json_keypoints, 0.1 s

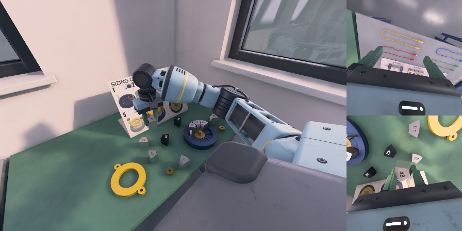R 554 -317 150, 0 0 -100, 15 99 0, 37. L 408 581 306, 0 0 -100, 0 100 0, 110. Base. Head -45 38. Camera 159 -61 541, 56 -56 -62, -71 -71 0
{"right": {"points": [554.0, -316.6, 269.9, 549.7, -345.3, 150.0, 558.3, -288.6, 149.8]}, "left": {"points": [407.9, 580.6, 426.2, 407.9, 645.5, 306.2, 408.0, 515.5, 306.2]}, "base": [0.0, 0.0, 0.000], "head": [-0.786, 0.663]}

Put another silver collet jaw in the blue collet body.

{"right": {"points": [525.0, -361.1, 270.9, 522.8, -371.5, 151.0, 527.2, -351.5, 150.9]}, "left": {"points": [407.5, 580.6, 426.5, 407.5, 645.6, 306.5, 407.6, 515.6, 306.5]}, "base": [0.1, -0.2, 0.000]}
